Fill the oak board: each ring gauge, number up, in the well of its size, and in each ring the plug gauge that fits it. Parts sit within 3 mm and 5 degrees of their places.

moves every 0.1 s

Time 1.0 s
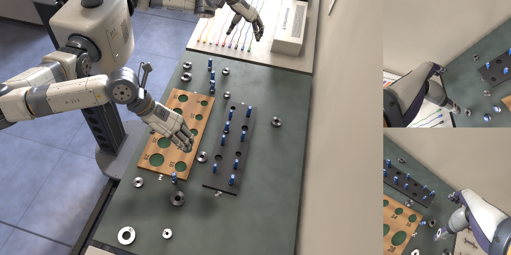C555 R486681364500600500596500471096t515488623i521606624m504606625r487607622l472604602e381642358 L550683483500600500404500529096t515512623i521394624m504394625r487393622l472396602e515692548

hold
R500497500 L500497500
R500491500e500491500 L500491500e500491500
R500482500e500482500 L500482500e500482500
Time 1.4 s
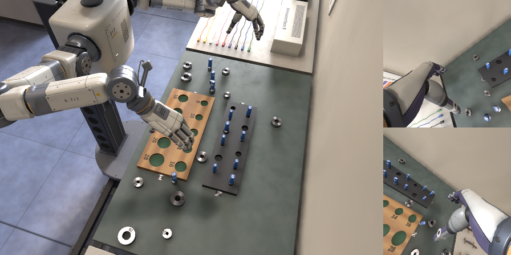C555 R486679364500600500596500471096t515488623i521606624m504606625r487607622l472604602e381640358 L550681483500600500404500529096t515512623i521394624m504394625r487393622l472396602e515691547

R500475500e500476500 L500475500e500476500
R499472500e500475501 L500472500e501474499
R500475500e500476501 L500474500e501475499
R500479500e500479500 L500479500e500479500
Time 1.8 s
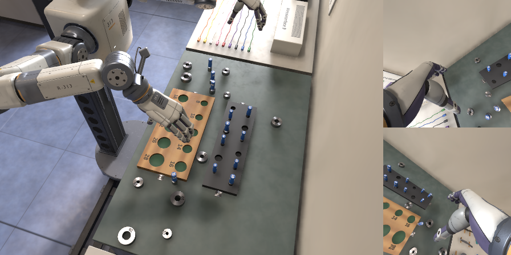C555 R486667364500600500596500471096t515488623i521606624m504606625r487607622l472604602e381630359 L550669483500600500404500529096t515512623i521394624m504394625r487393622l472396602e515681547

R501481500e500479499 L500481500e500480500
R500483500e500480499 L500484500e499482502
R500491500e500487499 L500490500e499489502
hold
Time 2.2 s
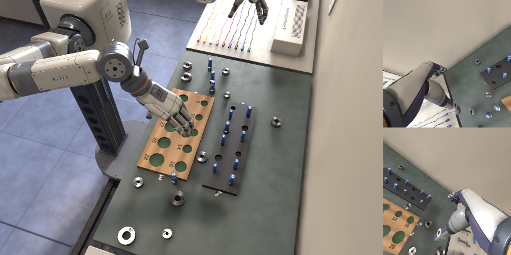C555 R486662364500600500596500471096t515488623i521606624m504606625r487607622l472604602e381623358 L550664483500600500404500529096t515512623i521394624m504394625r487393622l472396602e515674548

hold
hold
hold
hold
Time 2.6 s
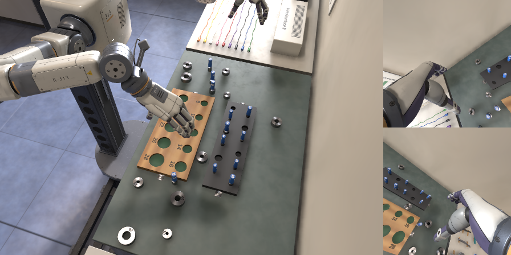C555 R486662364500600500596500471096t515488623i521606624m504606625r487607622l472604602e381623358 L550664483500600500404500529096t515512623i521394624m504394625r487393622l472396602e515674548

B500500497
B500500487
B500500470
B500500454
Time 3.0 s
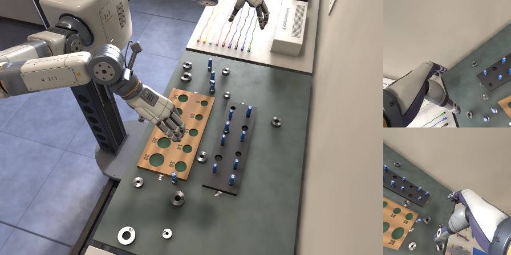C555 R478662359500600500594500465096t515488623i521606624m504606625r487607622l472604602e375623359 L550664474500600500406500535096t515512623i521394624m504394625r487393622l472396602e517674543

B500500442
B500500436
B500500434
B500500439
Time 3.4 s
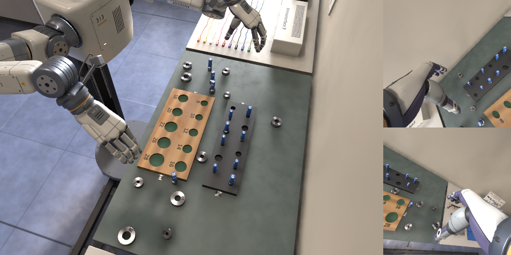C555 R450662346500600500585500448096t515488623i521606624m504606625r487607622l472604602e350623366 L542664445500600500415500552096t515512623i521394624m504394625r487393622l472396602e524674520

B500500448
B500500463
B500500480
hold
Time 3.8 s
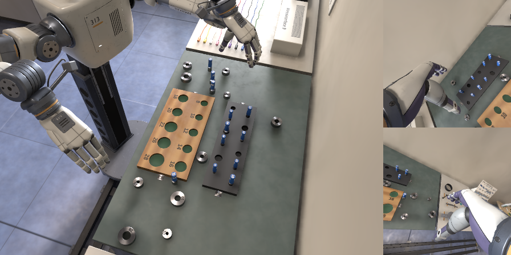C555 R435662341501600500580500440096t515488623i521606624m504606625r487607622l472604602e335623373 L537664431500600500420500560096t515512623i521394624m504394625r487393622l472396602e526674504

hold
hold
hold
hold
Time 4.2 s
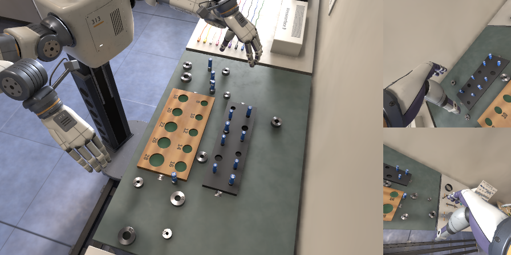C555 R436662342500600500580500440096t515488623i521606624m504606625r487607622l472604602e335623373 L537664432500600500420500560096t515512623i521394624m504394625r487393622l472396602e526674505

hold
Lr500502500
Li501500500m501500500r500520501l501508504
Li502500500r501551487l503537506
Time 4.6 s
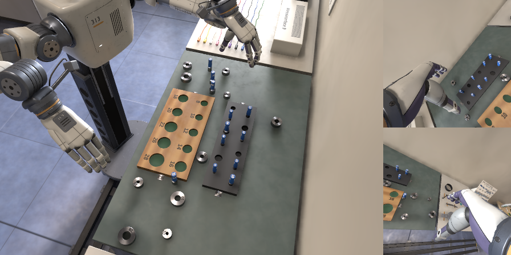C555 R436662341500600500580500440096t515488623i521606624m504606625r487607622l472604602e335623373 L537664431500600500420500560096t515512623i521394624m504394625r487399622l472397603e526674504

Li502500500m502500500r502562458l507561486
Lr502542447l506553460
Lr502515462l505526456
Lr501501486
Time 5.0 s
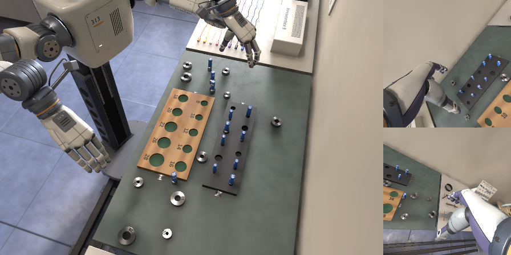C555 R436662341500600500580500440096t515488623i521606624m504606625r487607622l472604602e335623373 L537664431500600500420500560096t515512623i523394624m506394625r490460572l479462571e526674504

hold
Lr500500498
Rr500499500 Ll500500498
Ri501500500m501500500r500480501l501492504 Lr500500498
Ri502500500m502500500r501448487l503463506 Lr500500498l500500498
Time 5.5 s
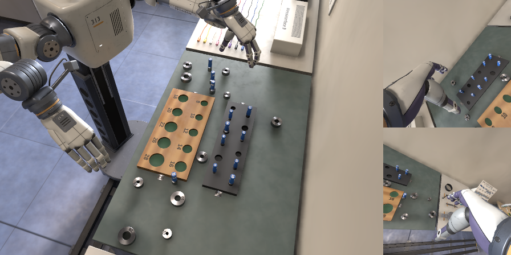C555 R436662342500600500580500440096t515488623i522605624m504606625r487594623l472599605e335623373 L537664431500600500420500560096t515512623i523394624m506394625r490460567l479461562e526674504

Ri502500500r502437457l507439486 Ll500500498
Rr502458447l506447460
Rr502486461l505474456
Rr501499487
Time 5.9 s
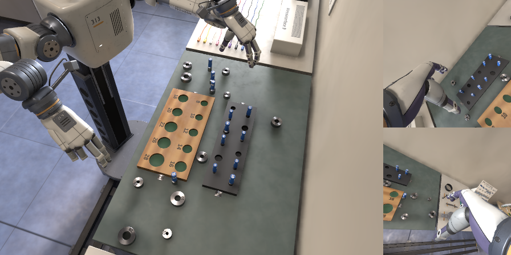C555 R436662342500600500580500440096t515488623i523606624m506606625r490540569l479538567e335623373 L537664431500600500420500560096t515512623i523394624m506394625r490460566l479461560e526674504

Rr500500498
Rr500500498
R499500498l500500498
R497501494499501499500
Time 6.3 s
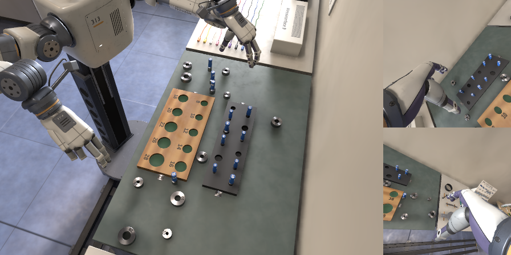C555 R436662341500600500580500440096t515488623i523606624m506606625r490540567l479539562e335623373 L537664431500600500420500560096t515512623i523394624m506394625r490460566l479461560e526674504

R493502488499502498500r500500499l500500498
R489503481498503498500r500501499l500500498e492522495
R485505475498503498500e491531493
R484509471498504497500e491537493
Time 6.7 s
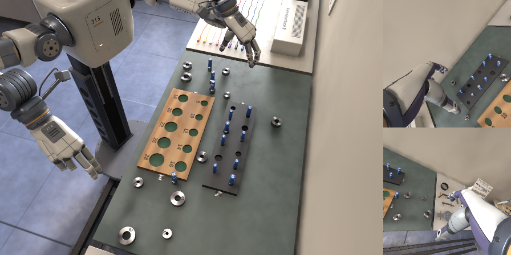C555 R432663334503600498578496437096t515488623i523606624m506606625r490540566l479539560e333631371 L537664431500600500420500560096t515512623i523394624m506394625r490460566l479461560e526674504

R483514468498505497500e492543493
R483519467498505497500
R485524467498505498500
R490529469499504499500e507555491
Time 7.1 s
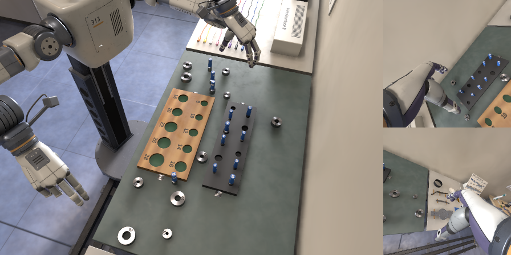C555 R425672319507600495572491432096t515488623i523606624m506606625r490540566l479539560e331651368 L537664431500600500420500560096t515512623i523394624m506394625r490460566l479461560e526674504

R495535472500504500500e514556492
R502538476501503500500e520556493
R509540481501502501500e526553494
R516539487501501502500e532550495
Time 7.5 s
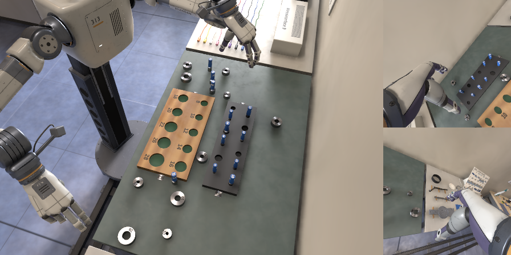C555 R426687310507600496570492429096t515488623i523606624m506606625r490540566l479539560e338673365 L537664431500600500420500560096t515512623i523394624m506394625r490460566l479461560e526674504

R523537492501500502500e537546496
R527533496502499503500e538540498
R530529500502497503500e541533498
R530523504501497503500e538527500
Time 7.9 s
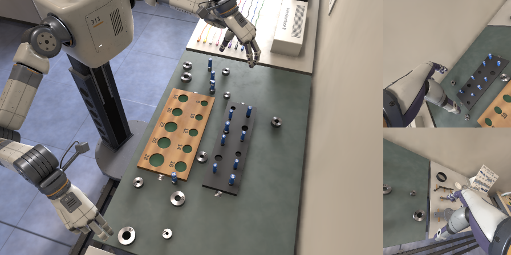C555 R436699309504600499572497430096t515488623i523606624m506606625r490540566l479539560e354690363 L537664431500600500420500560096t515512623i523394624m506394625r490460566l479461560e526674504

R528519506500497503500e534522501
R524514506500498502500e528516502
R519509505500498502500e522511501
R513505504e515506501
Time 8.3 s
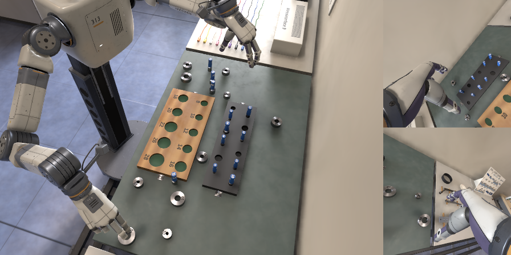C555 R446705311500600500574500433096t515488623i523606624m506606625r490540566l479539560e366697364 L537664431500600500420500560096t515512623i523394624m506394625r490460566l479461560e526674504

R507503502
hold
hold
hold
R500509500t500511501i500492501m500488500 L511501500500501500500t500489501i501515501m500512500e503496507
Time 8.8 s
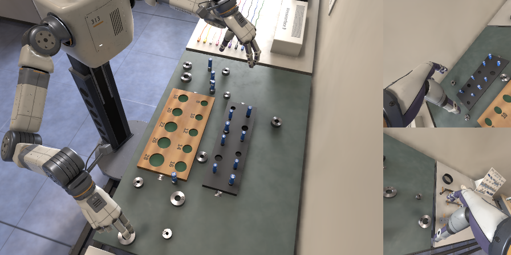C555 R447706312500600500574500433096t515488623i523606624m506606625r490540566l479539560e368698364 L537664431500600500420500560096t515512623i523394624m506394625r490460566l479461560e526674504

R500520500 L523503499500503500500e506490515
R500534500t500507501i501493501m500490500 L538508499500505500500t500486501i500513500m500512500e509485526
R500543500t500504500i501495500 L548514499500506500500t500490500i500504500m500510500e507490524
R500552500t500504500i500498500l500500499 L552523499499506500500t500495500i500504500m500505500e503502516
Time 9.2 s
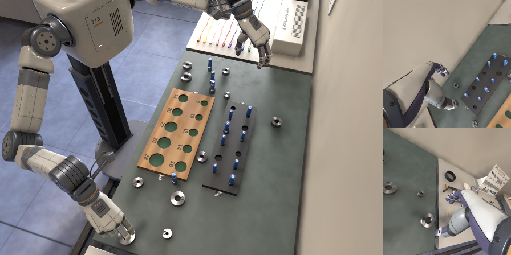C555 R447718312500600500574500433082t515498624i524596626m506594625r490540566l479539560e365703367 L551667431500600501424500565072t515497625i524411625m506409625r490460566l479461560e529669512

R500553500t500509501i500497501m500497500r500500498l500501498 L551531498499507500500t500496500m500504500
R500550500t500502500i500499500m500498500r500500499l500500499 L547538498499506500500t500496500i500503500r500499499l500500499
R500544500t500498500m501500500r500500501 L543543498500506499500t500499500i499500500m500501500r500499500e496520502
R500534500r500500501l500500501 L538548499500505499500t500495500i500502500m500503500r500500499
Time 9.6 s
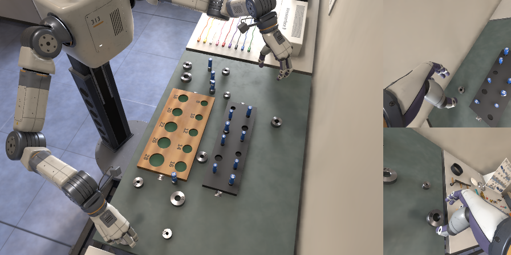C555 R447738312500600500574500433075t515503625i524593626m506592625r490540565l478539559e363710373 L570681430500600500430499571065t515493624i524414625m506412625r490460566l479461559e528674514

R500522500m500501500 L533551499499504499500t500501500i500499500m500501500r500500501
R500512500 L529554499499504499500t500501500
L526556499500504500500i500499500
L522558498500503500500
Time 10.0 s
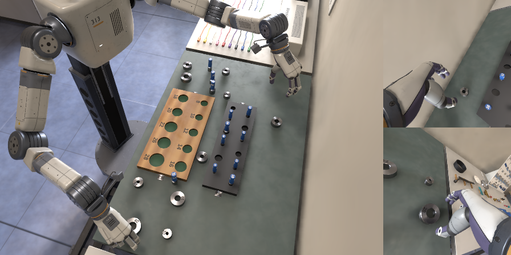C555 R447745312500600500574500433078t515500625i524593626m506593625r490540566l478539560e363711375 L583702430499600500434500575064t515493624i524413625m506414625r490460566l479461559e526682514

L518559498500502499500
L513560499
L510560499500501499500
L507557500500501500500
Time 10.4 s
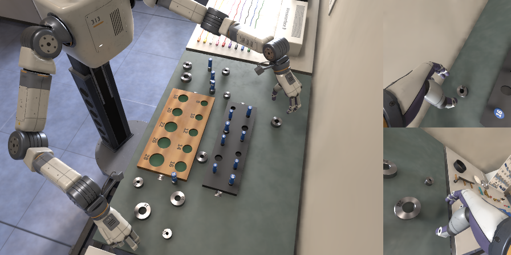C555 R448745312500600500574500433078t515500625i524593626m506593625r490540566l478539560e363712375 L589726430500600500436500577065t515493624i524413625m506413625r490460566l479461559e523689512

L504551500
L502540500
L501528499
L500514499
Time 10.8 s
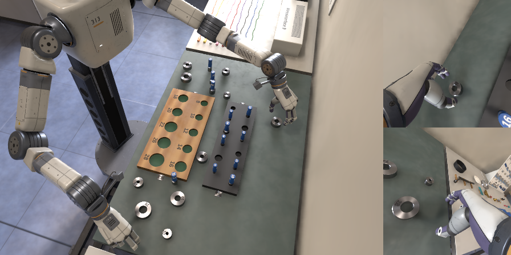C555 R448745312500600500574500433078t515500625i524593626m506593625r490540566l478539560e363711375 L590743430499600500436499577065t515493624i524413625m506413625r490460566l479461559e520694509

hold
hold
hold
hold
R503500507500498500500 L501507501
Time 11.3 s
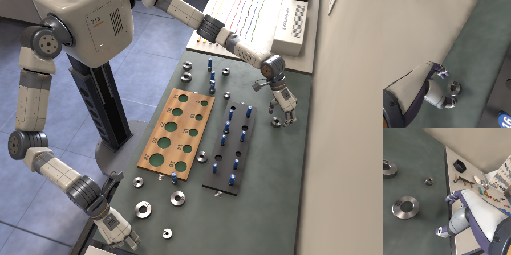C555 R448744312500600500574500433078t515500625i524593626m506593625r490540566l478539560e363711375 L590744430500600500436500577065t515493624i524413625m506413625r490460566l479461559e520695509

R508500516500495500500 L501513501
R514500528500492500500 L500515500t500494500i500503500m500503500r500500499
R518500535500491500500 L500513499t500495500i500505500m500505500
R519500537501491500500 L500511500t500495500m500505500
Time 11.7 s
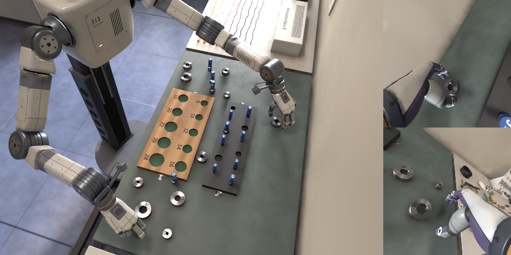C555 R452744321500600499580499440078t515500625i524593626m506593625r490540566l478539560e363713376 L590749430500600500436500577058t515489624i524416625m506416625r490460566l479461559e519696507

R518500534501491500500 L500508501t500496500i500505500m500505500
R514500527500493500500 Lt500496500i500505500m500505500
R509500519500495500500 Lt500496500i500505500m500505500
R504500510 Lt500496500i500505500m500505500
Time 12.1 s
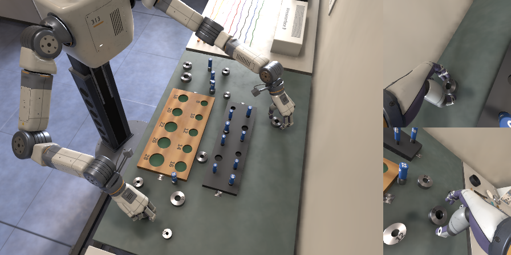C555 R458744333500600500586500449078t515500625i524593626m506593625r490540566l478539560e364715378 L590752430500600500436500577048t515485624i524422625m506422625r490460566l479461559e518697507

Lt500496500i500505500m500505500
Lt500496500i500505500m500505500
Lt500496500i500505500m500505500
Lt500499500i500501500m500501500
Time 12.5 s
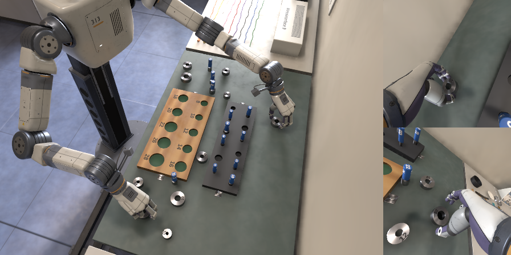C555 R459744334500600500586500449078t515500625i524593626m506593625r490540566l478539560e364715378 L590751430500600500436500577040t515482625i524427626m506427626r490460566l479461559e518696507

R500503499 Lt500492498i499504499m500504498r500500499
R500509499 Lt501484496i499507498m500507497r500500497l501500498
R500514500t500501500m500499500 Lt501479496i499510498m500509497
R500515500t500508501i500496501m500496500r500500498l501500499 Lr500500497l501499497
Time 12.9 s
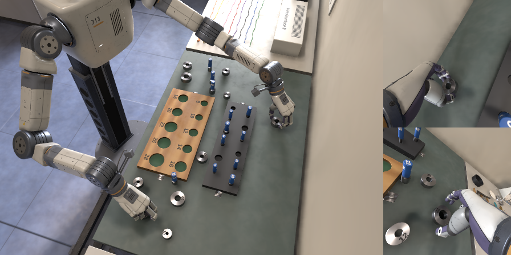C555 R459748334500600500586500449077t515501625i524593626m506592625r490540566l478539560e364716379 L590752430500600500436500577038t515480624i524427625m506428625r490460563l479461557e518697507

R500512500t500504500i500496500m500495500r499500500l501500500 Lt501480496i499510498m500510497r500500497
R500509500m500495500 Li499511498l501500498
R501506500t500500499i500498499m500495500r500500501 Lr500500497l500500498
Rt500502500i500497500m500495500
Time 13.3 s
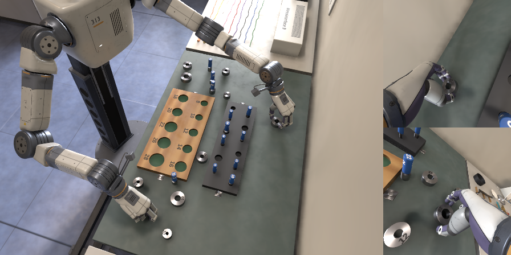C555 R459751333500600500586500449068t515505625i524589626m506587625r490540566l479539560e364717380 L590752430500600500436500577037t515480624i524428625m506428625r491460560l479461555e518697507

Rt500503500i500496500m500495500 Lr500500497l500500498
Rt500504500i500495500m500495500
Ri500496500m500495500 Lt502480496r499499498l500499498
Rt500504500i500495500m500495500
